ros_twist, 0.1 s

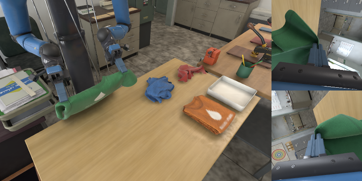R 375 -256 232, 86 -23 -45, -44 12 -89, 3. L 376 33 232, 88 -16 -45, 44 -8 89, 3. Base. Camera 869 -333 650, -56 50 -66, 66 75 0

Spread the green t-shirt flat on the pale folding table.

right_twist: {linear: {x: 0.000, y: 0.000, z: 0.000}, angular: {x: 0.00, y: 0.00, z: 0.00}}
right_gripper: {position: 0.002}
left_twist: {linear: {x: 0.002, y: 0.005, z: -0.001}, angular: {x: -0.01, y: 0.03, z: 0.00}}
left_gripper: {position: 0.001}
cmd_vel: {linear: {x: 0.064, y: 0.000}, angular: {z: 0.00}}
